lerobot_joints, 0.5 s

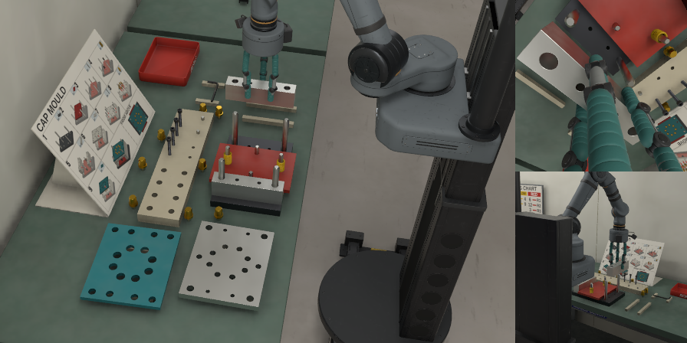R joints -41 66 24 125 -10 36 147, 450 -28 204, 0 -1 -100, 1 100 -1, 52. Torso joints 876. Base. Camera 280 1395 1304, 8 -71 -70, -99 -15 4
{"j1.pos": -40.8, "j2.pos": 66.3, "j3.pos": 24.3, "j4.pos": 124.5, "j5.pos": -9.9, "j6.pos": 36.2, "j7.pos": 146.5, "grip.pos": 40, "t1.pos": 876.2, "forward.pos": 0.0, "left.pos": 0.0, "turn_left.pos": 0.0}

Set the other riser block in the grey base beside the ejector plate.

{"j1.pos": -44.6, "j2.pos": 66.9, "j3.pos": 26.8, "j4.pos": 127.1, "j5.pos": -8.2, "j6.pos": 30.3, "j7.pos": 151.1, "grip.pos": 34, "t1.pos": 876.5, "forward.pos": 0.0, "left.pos": 0.0, "turn_left.pos": 0.0}
